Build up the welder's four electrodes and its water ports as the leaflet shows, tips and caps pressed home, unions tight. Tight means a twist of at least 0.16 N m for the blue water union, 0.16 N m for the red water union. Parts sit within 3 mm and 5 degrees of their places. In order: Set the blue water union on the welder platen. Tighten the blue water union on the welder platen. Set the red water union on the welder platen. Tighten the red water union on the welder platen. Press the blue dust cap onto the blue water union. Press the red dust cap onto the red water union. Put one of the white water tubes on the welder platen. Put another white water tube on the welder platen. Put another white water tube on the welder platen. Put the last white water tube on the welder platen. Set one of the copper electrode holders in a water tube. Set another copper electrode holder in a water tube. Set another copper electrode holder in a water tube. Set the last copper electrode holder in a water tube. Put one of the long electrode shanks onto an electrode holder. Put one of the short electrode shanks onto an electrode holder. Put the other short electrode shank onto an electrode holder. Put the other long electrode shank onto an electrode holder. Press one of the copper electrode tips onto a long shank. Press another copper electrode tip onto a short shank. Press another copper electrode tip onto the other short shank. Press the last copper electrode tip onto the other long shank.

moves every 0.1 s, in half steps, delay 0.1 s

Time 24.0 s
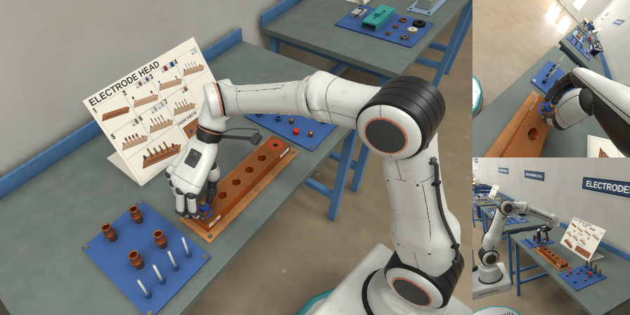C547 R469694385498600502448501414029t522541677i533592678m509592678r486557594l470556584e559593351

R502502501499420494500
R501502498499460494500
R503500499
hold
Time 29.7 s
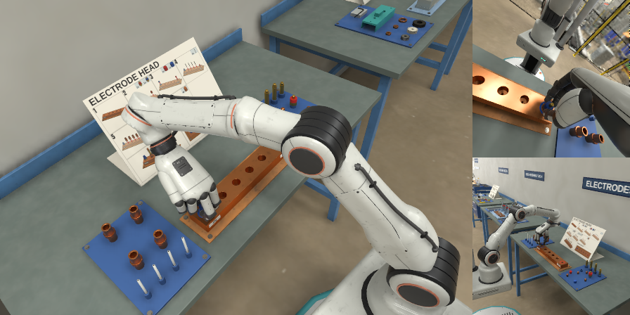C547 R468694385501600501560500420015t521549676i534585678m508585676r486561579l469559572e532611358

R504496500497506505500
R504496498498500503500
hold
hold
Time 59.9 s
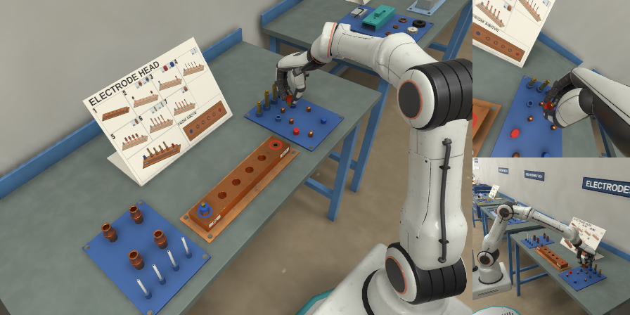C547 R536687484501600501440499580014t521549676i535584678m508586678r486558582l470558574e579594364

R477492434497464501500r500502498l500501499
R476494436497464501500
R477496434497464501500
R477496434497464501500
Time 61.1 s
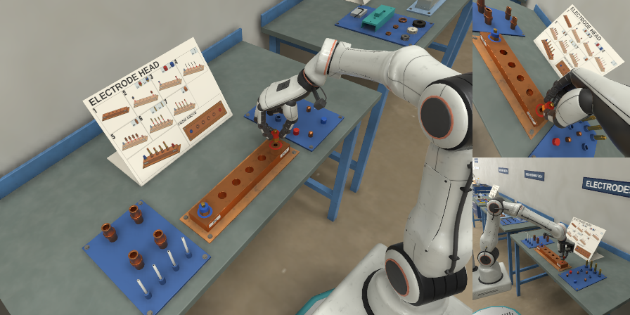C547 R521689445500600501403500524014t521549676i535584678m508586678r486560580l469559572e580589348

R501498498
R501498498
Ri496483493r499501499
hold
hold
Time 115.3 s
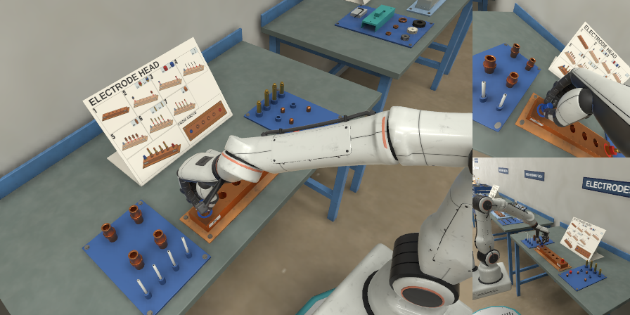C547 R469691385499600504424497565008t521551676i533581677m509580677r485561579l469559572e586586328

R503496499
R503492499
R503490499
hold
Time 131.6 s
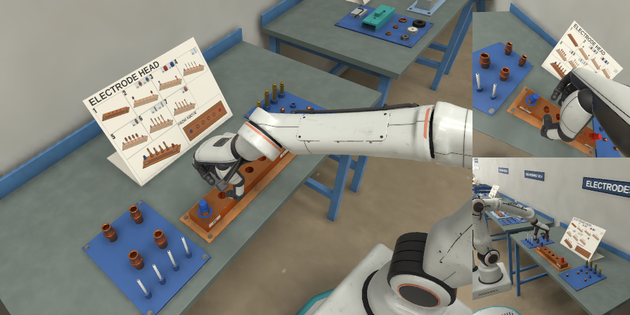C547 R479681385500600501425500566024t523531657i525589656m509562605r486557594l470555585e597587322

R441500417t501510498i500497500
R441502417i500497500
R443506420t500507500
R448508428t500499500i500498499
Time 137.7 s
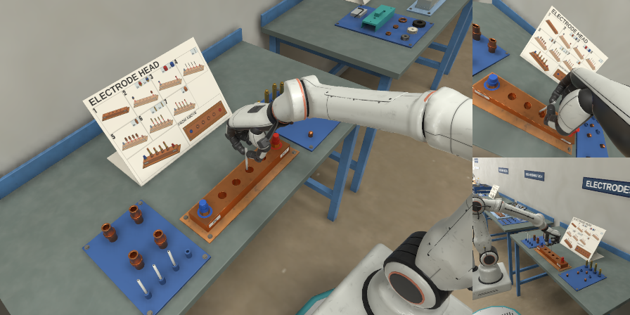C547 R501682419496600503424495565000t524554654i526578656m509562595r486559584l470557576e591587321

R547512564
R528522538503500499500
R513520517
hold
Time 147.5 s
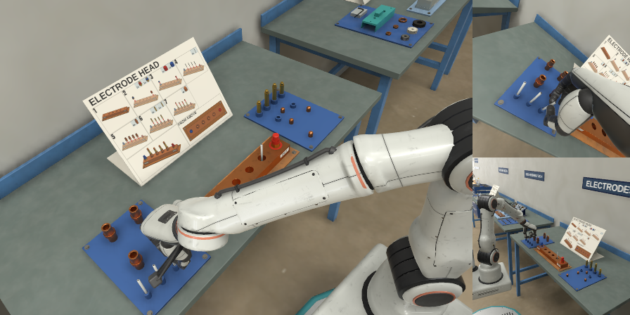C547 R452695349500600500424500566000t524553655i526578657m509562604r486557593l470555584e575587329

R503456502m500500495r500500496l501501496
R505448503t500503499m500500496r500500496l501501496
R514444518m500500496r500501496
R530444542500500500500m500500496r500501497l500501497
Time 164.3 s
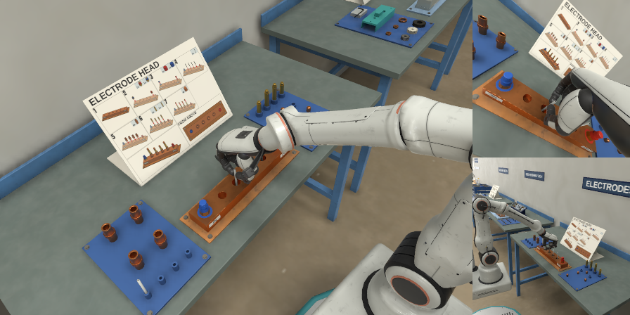C547 R491696410496600504425494565000t524554654i526577656m510562594r486559584l469558576e588586326

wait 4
R501500498
hold
hold
hold
R500500500500502500500t500501500i500499500
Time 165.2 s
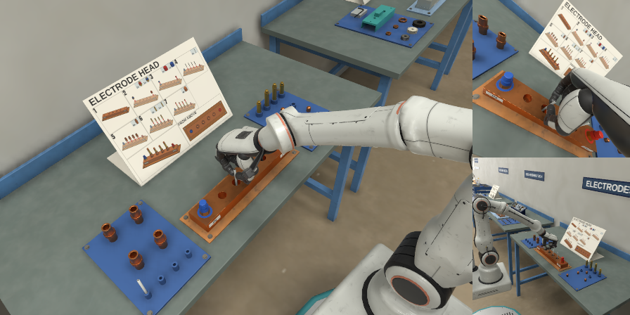C547 R491696410495600504425494565000t524554654i526577656m510562594r486559584l469558576e588586326

Rt500499500i500499500
R500500500500504500500i500501500
Rt500498500i500502500
R503500499500502500500t500498500i500503500
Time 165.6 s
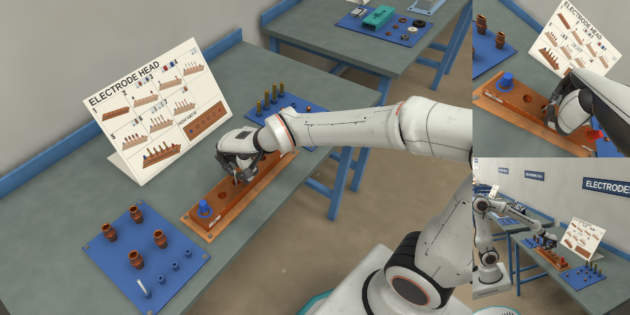C547 R491696410496600504426494567000t524553654i526578657m510562594r486559584l469558576e588586326

R503496499500502500500t500497500i499503500
R500476500t500496500i499506500m500500503r500500503l500499502
R499456497m499501505r500501504
R495444490m499501506r500501505l500499502
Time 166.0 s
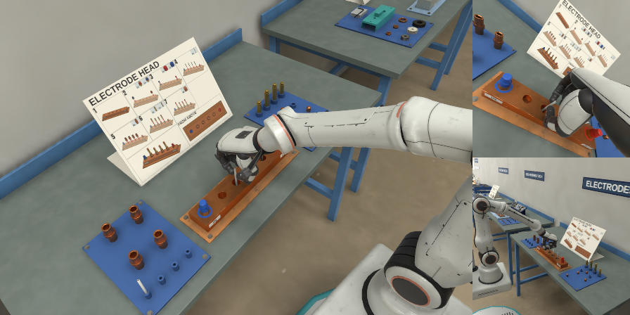C547 R491694410496600504427494568001t524550654i526582657m510562595r486559585l469557577e589586325

R486446477m499502505r500500503l501500502
R467460451498500499500m500500503r500500503l501500502
R451476427m500500503l501500502
R443486418r500499502l500500502
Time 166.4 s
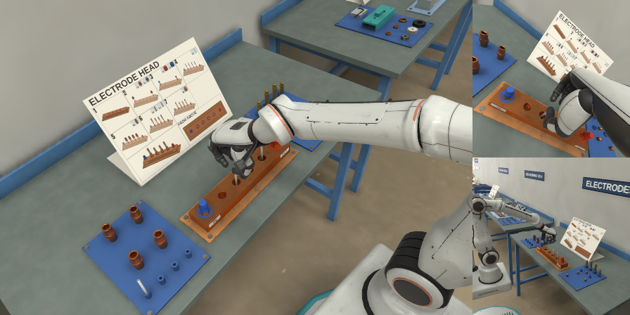C547 R487684404496600504427494568005t524548654i525586657m509563601r486559590l469557580e593587322

R441488414498498499500m500500503r500499502l500500502
R440492414496498500500l500500502
R440496414496498500500m500499502r500499502l501500502
R440498414496498500500
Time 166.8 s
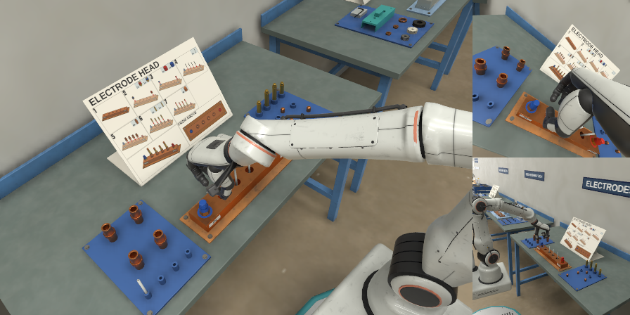C547 R474681386497600504427495568005t524548654i525586657m509562604r486559592l469556582e594587324

R442498415497496498500r500499501l501499501
R443498418497496498500m500500501l500499501
R443500418496498500500
R443500418496498500500
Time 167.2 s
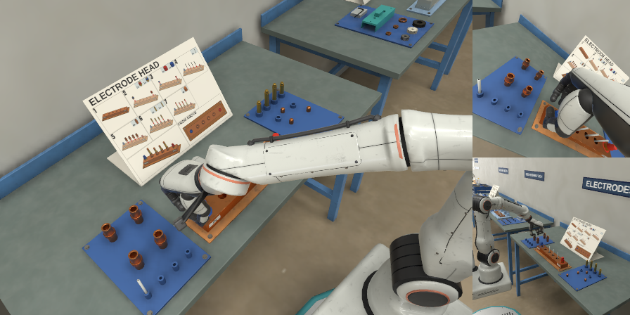C547 R461680368499600503426497567005t524548654i525586657m509562605r486558594l470556584e587586328

R444500416496498500500
R442502415496498500500
R443504418496498500500
R447506422
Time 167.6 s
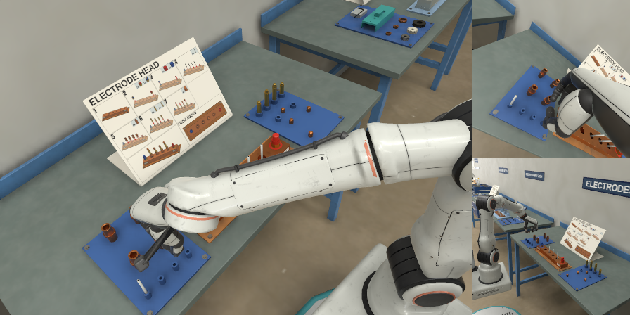C547 R448681349499600502425499566005t524548654i525586657m509561605r486557594l469555584e576587328

R451508427497498501500
R466514448
R484520473
R496514491
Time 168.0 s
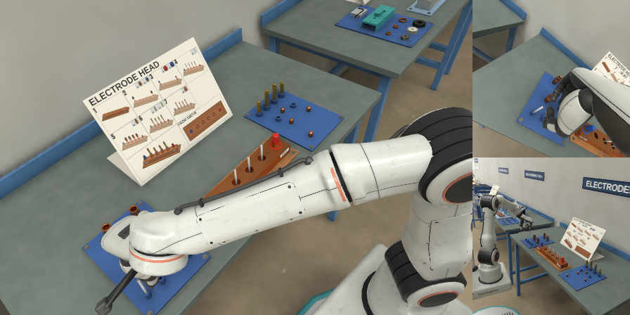C547 R438683334500600501425500566005t524548654i525586657m509561605r486557594l469555584e565589326

hold
hold
hold
hold
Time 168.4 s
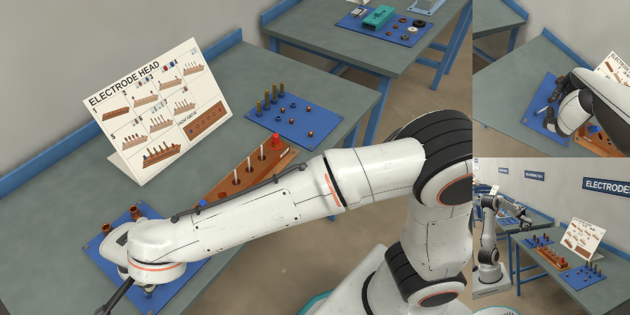C547 R437685332500600500424500566005t524548654i525586657m509561605r486557594l469555584e564589326

hold
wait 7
R503512502
R503528502
R503538502
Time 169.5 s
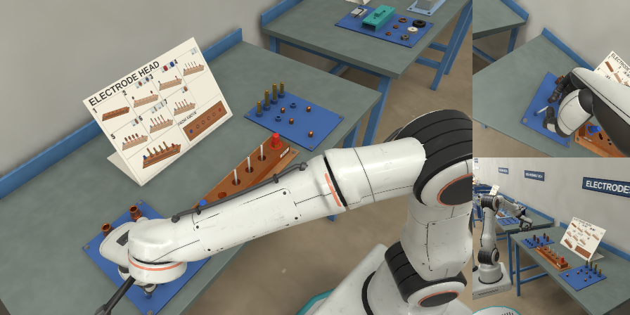C547 R437686333500600500425500566005t524548654i525586657m509561605r486557594l469555584e564589326

R503536502
R503526502500500500500
R502516501
hold
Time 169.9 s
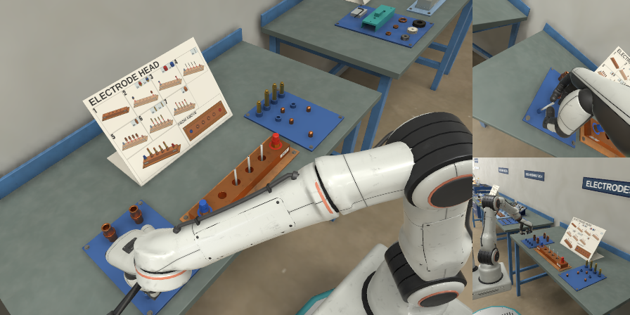C547 R438694333500600500424500566005t524548654i525586657m509561605r486557594l469555584e561590326

hold
hold
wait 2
Rt500505500i500495500
hold
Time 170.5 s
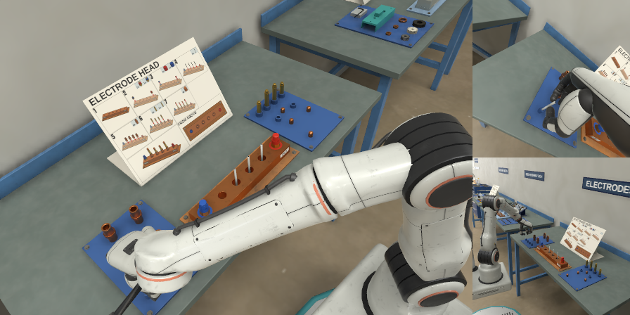C547 R438695333500600500424500566004t524548654i525586657m509561605r486557594l469555584e561590326

Ri500495500
Rt500503501i501495500
Ri501495500
Rt500503500i501494500
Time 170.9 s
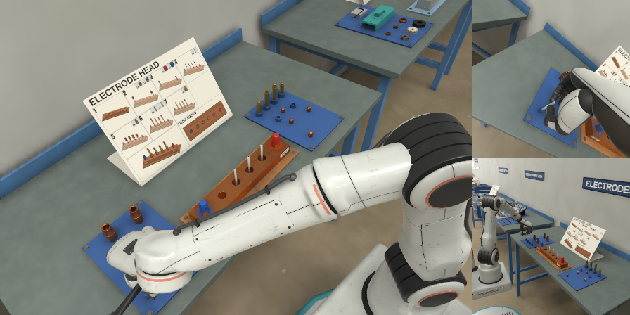C547 R438695333500600500424500566000t524553655i526580657m509561605r486557594l469555584e561590326

Rt500500499i500499499
Rt501502498i500498498m500500498r500500498l501500499
R502490501i500498498m500499495r500500496l501501496
R502472501t500503499i500497499r500500496
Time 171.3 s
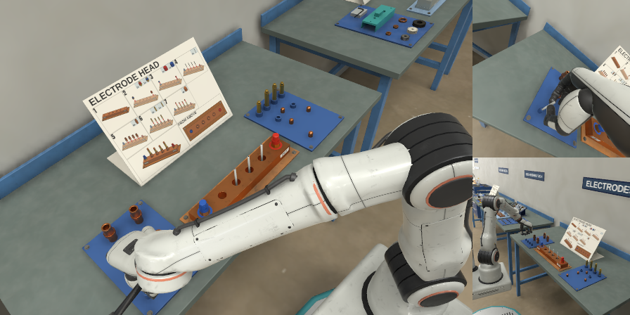C547 R438694333500600500424500566000t524554654i526578657m509562605r486557593l470555584e561590326

R502454501t500503499m500500495r500500496l501501496
R503446502m500500495r500500496l500501497
R510438511r500500496l500501497
R520426529m500501496r500501496l500501497
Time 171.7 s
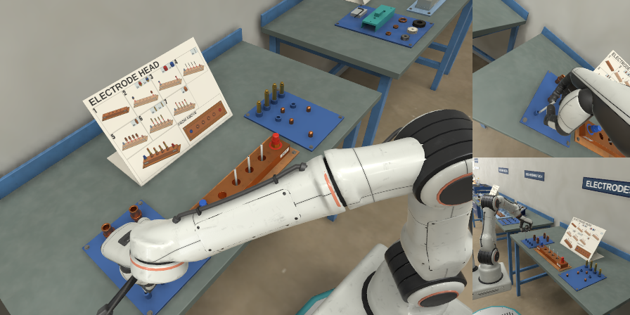C547 R438685333500600500424500566000t524554654i526578657m509561598r486557587l470557579e564589326

R533422549502500501500
R546432566
R555450579
R555464581502500501500m500500499r499501499
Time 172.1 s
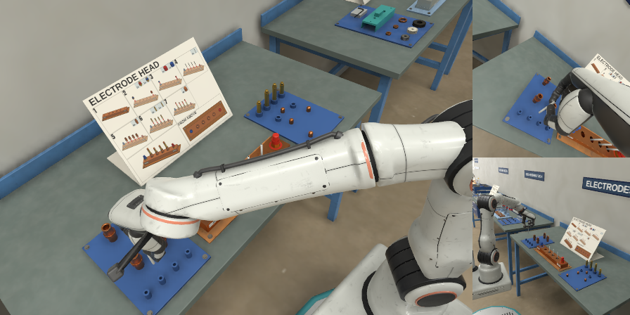C547 R445670345499600501425499566000t524554654i526578657m509562595r486558585l469558576e575587328

R558474585
R560482586502500501500
R560490589503500502500
R562498590
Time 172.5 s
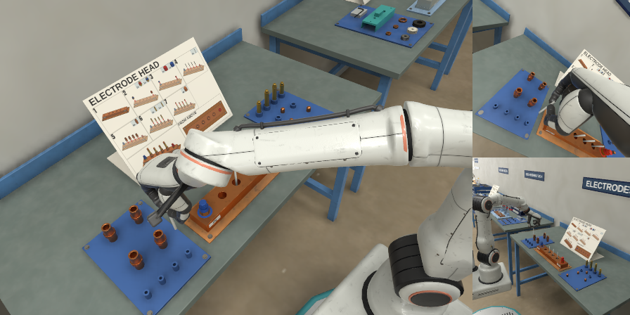C547 R458665363497600501424497565000t524554654i526578657m509562594r485559584l469558576e587586328

R560506589
R558514588504502500500
R558522585
R559532583
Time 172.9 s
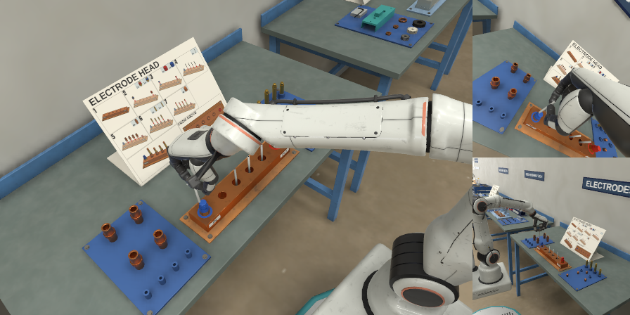C547 R470667383496600502424496565000t524554654i526578657m509562594r485559584l469558576e595587325

R551548577503500502500
R542564561
R529566541
R514554518503502499500
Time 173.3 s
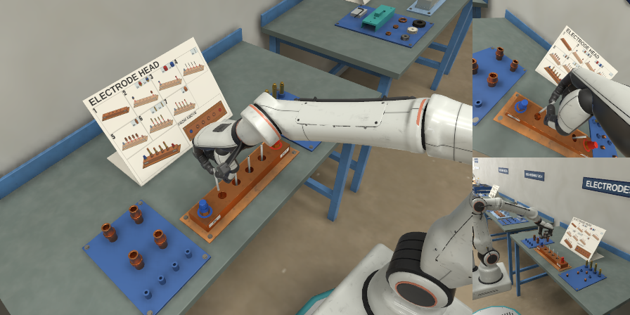C547 R480679398495600503424495565000t524554654i526578657m509562594r485559584l469558576e594587323

R504536505
R500516500
hold
hold
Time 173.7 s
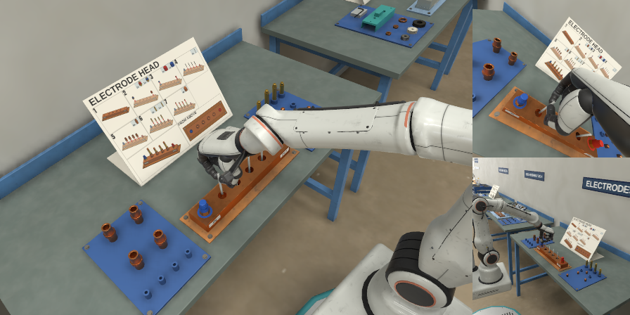C547 R481685399496600504425494565000t524554654i526578657m509562594r485559584l469558576e592587324

hold
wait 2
R501500498
hold
hold
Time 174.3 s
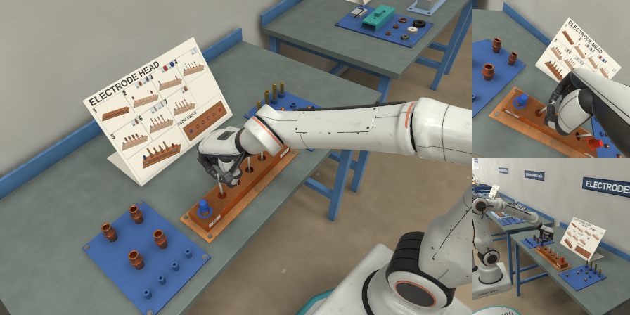C547 R481685399496600504425494566000t524554654i526578657m509562594r485559584l469558576e592587324

hold
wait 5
R504512500501500503500
R504524500501500506500
R506528499501500506500
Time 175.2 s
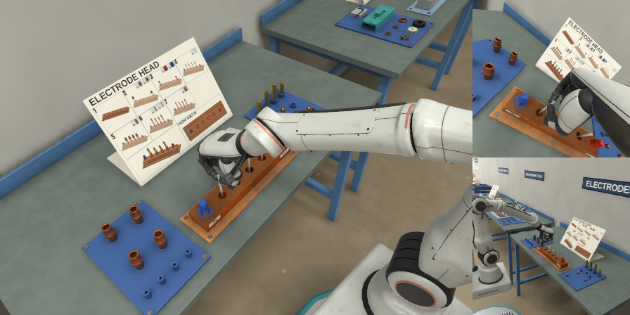C547 R481687399495600504425493565000t524554654i526578657m509562594r485559584l469558576e592587324

R504524498
R503516499
R501510503
R500508504
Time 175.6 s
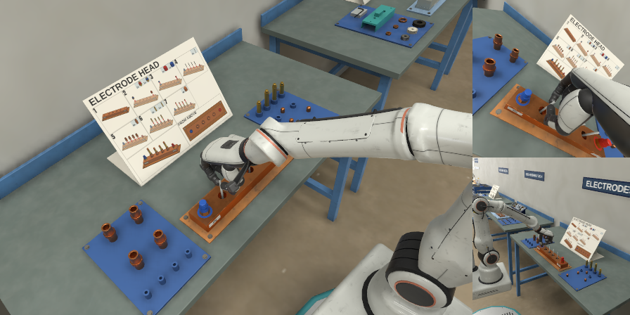C547 R481692399493600505425491565000t524554654i526578657m509562594r485559584l469558576e591586325

R500508504t500502499i500497498
R502508504
R502508501
R503508499
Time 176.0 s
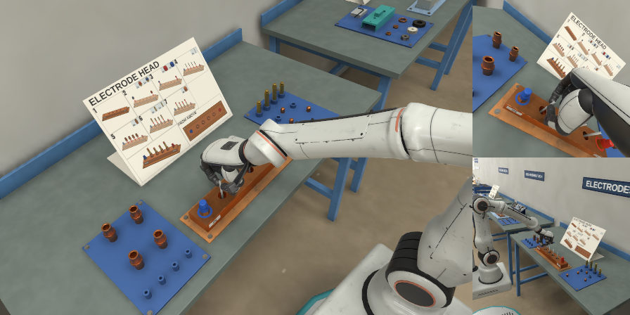C547 R481694399493600504425492565000t524554654i526577657m509562594r485559584l469558576e590586325

R501508498
hold
hold
R503500499
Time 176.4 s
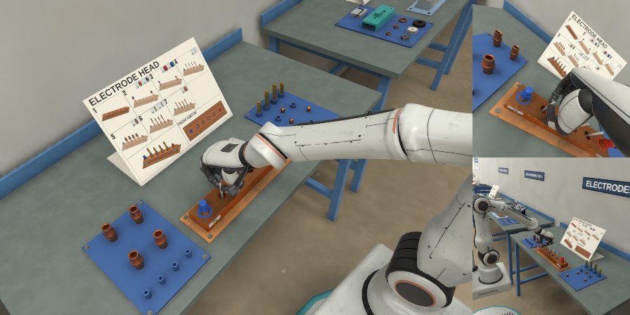C547 R481695399493600505425491565000t524554654i526577657m509562594r485559584l469558576e589586326

hold
hold
hold
R502498501500502500500t500501500i500499499
Rt500499500i500499500
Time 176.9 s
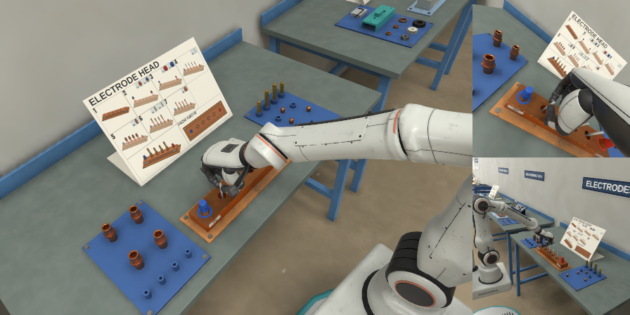C547 R481695399493600505425491565000t524554654i526577657m509562594r485559584l469558576e589586326

R500500500499504502500i500501500
Rt500498500i500502500
R503500499500502500500t500498500i500503500
R503498499500502500500t500497500i499503500
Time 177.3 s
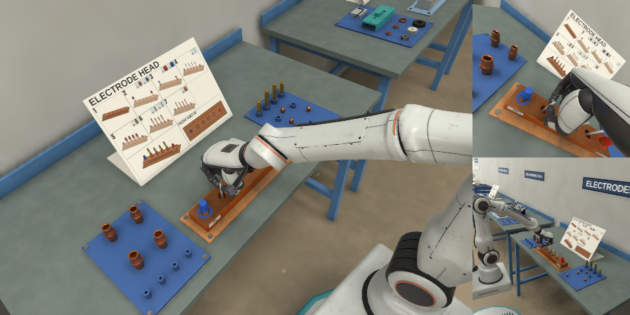C547 R481695399492600504426491567000t524553654i526579657m509562594r485559584l469558576e589586326

R502494501500502500500t500492500i498509500m500500503r500500503l500499502
R500490500t500486502i498514500m500499507l501498506
R500488500t499483502i498517499m500500507
R503490499t497483508i497517506m499500507r500500503l501499505
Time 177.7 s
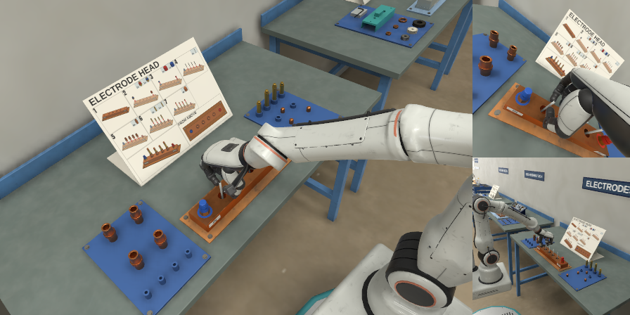C547 R481695399492600504427491568009t524545655i525588657m509562597r486558586l469557578e589586326

Rt496485515i497517517m499500505r500500503
Rt499488517i499510517r500500503l500500503
R500500500t501494511m500500502r500500503
Ri500502504
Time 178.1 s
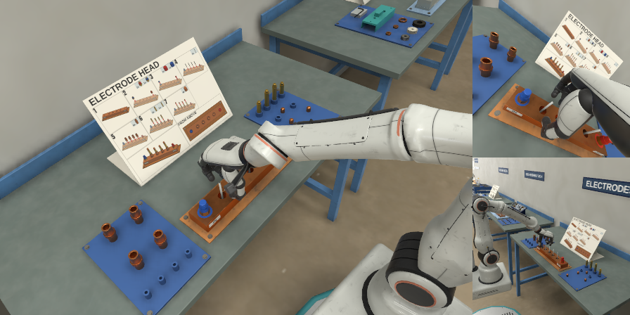C547 R481693399492600505427491568040t520524670i521610672m508562605r486559590l469556583e590586325

Rt500499501r500499502l501500500
Rt499497501
Rt499494502i501506502m500500506
Rt500483503i504518504m499502529r500500501
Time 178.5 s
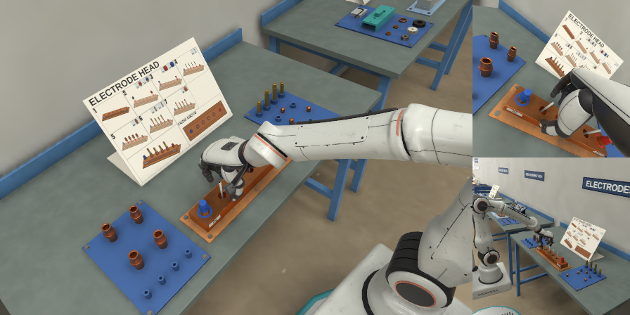C547 R481693399492600505427491568044t522521675i521612676m509562605r486558593l470556585e590586325

Rt500473502i509528503m498531559
Rt500473499i509525500m500577563r500500501
Rt500480497i508515498m501575541
Ri504508498m502556513
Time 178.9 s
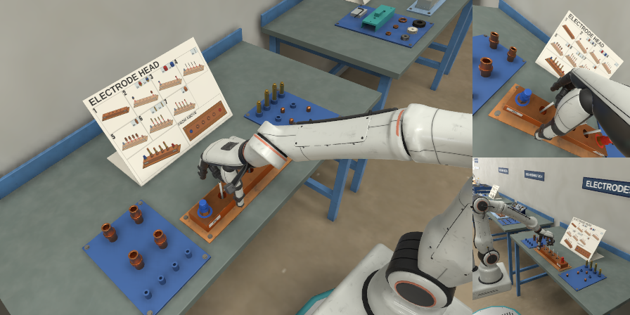C547 R481693399492600505427491568100t521495678i529640679m507591665r486558593l470556585e590586325

Rm501523500
hold
Rt500499500
hold
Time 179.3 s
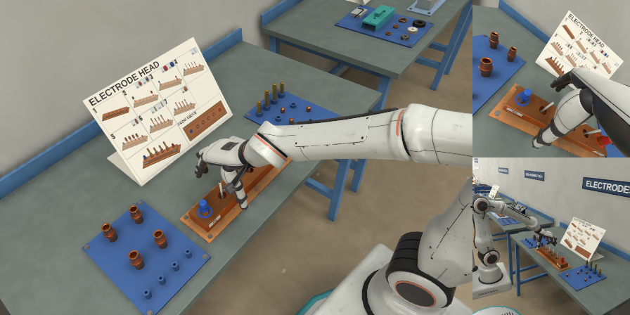C547 R481693399492600505427491568136t521485675i533648677m509648678r486558594l470556585e590586325

hold
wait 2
R502478501t500505501i500493501m500494500
R503456499t500510501i500487501m500489500
R501442498t500512501i500487500m500487500
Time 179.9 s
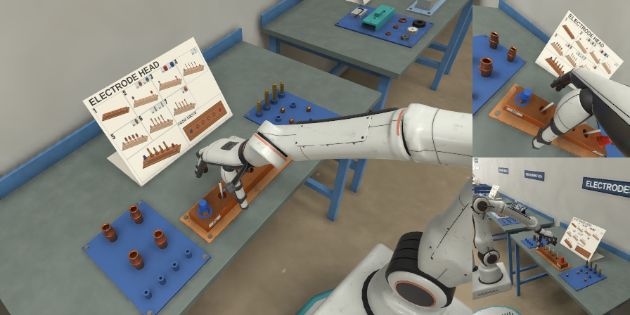C547 R481692399493600504427492568136t521485675i533646678m509648678r486558594l470556585e591586325

R496442495t500513500i501489499m500487500
R471458478498500499500t500512500i501489500m500487500
R446474455498498496500t500513500i500487500m500488500
R429490440498498496500t500514500i500486500m501488500
